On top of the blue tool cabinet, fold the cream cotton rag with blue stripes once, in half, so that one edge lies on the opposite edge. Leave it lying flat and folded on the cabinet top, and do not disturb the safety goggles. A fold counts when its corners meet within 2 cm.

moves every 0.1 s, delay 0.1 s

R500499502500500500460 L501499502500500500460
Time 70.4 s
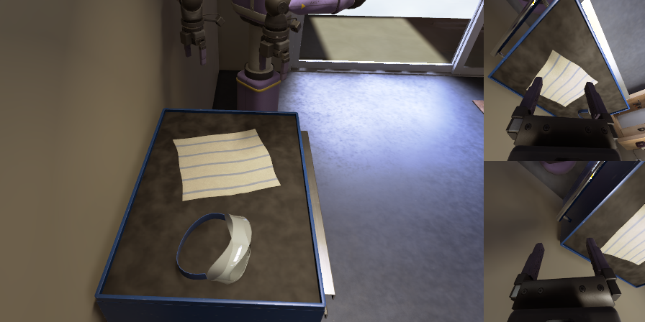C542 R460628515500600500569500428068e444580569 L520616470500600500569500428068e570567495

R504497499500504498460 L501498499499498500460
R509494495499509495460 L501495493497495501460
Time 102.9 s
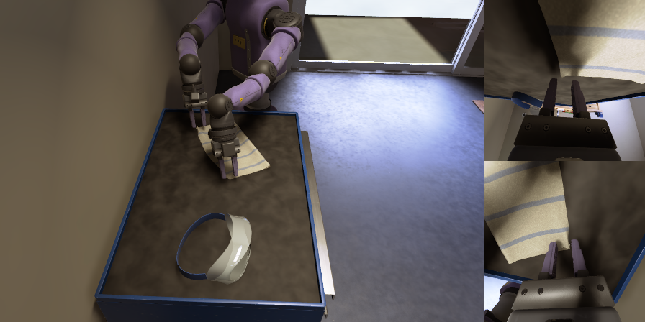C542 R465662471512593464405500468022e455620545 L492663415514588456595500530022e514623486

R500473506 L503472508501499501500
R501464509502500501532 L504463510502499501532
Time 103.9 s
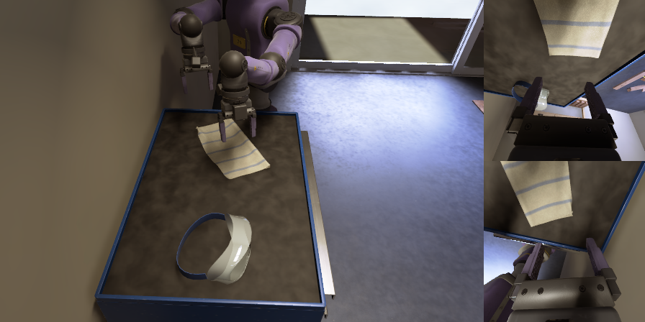C542 R465638483508597476405500468068e449607547 L497639426507597476595500530068e520615483

hold
hold
hold
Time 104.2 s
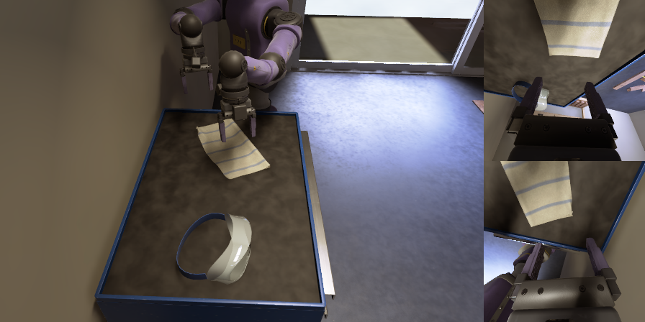C542 R465638483508597477405500468068e449607547 L497639426508597476595500531068e519615483

L501500503
hold
hold
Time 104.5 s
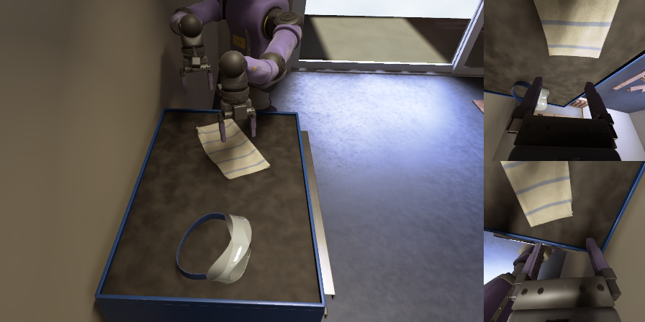C542 R465638483508597477405500468068e449607547 L497639426508597476595500531068e519615483

hold
L501500504
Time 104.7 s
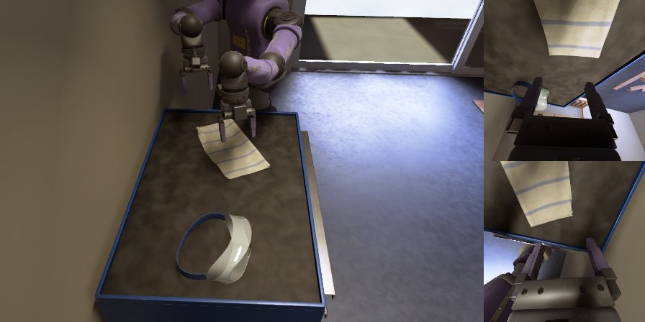C542 R465638483508597477405500468068e449607547 L497639426508597476595500531068e519615483

hold
hold
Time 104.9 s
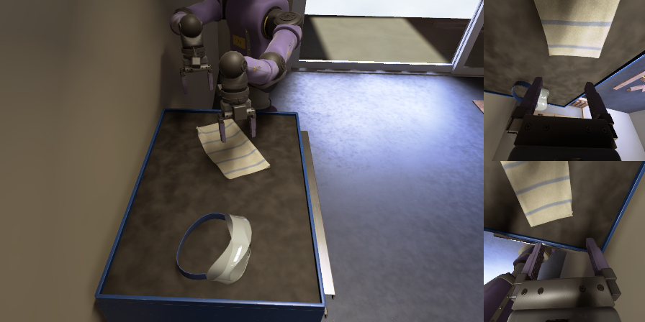C542 R465638483508597477405500468068e449607547 L497639426508597476595500531068e519615483

hold
hold
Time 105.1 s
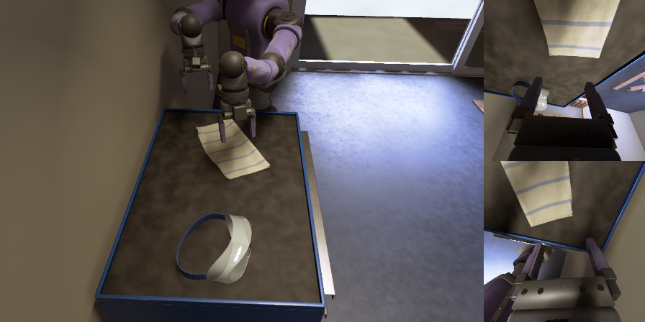C542 R465638483508597477405500468068e449607547 L497639426508597476595500531068e519615483

hold
hold
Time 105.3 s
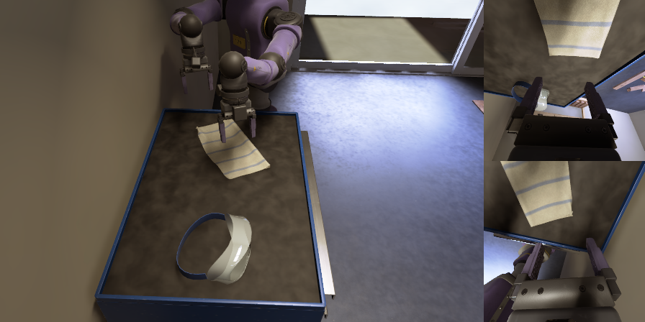C542 R465638483508597477405500468068e449607547 L497639426508597476595500531068e519615483

done
